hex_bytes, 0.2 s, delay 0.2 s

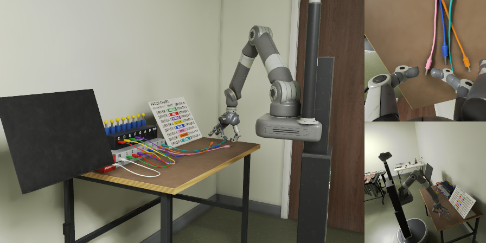R 281 498 2426, -5 100 5, -67 -7 74, 24, tips 0 -25 158, 30 124 157, 0 22 160, -30 124 157. Base. Camera 545, 0 16 99, 100 -1 0

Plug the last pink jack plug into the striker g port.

80A8338757FF7F08E0D71800800800800800800800800800800800800800800800
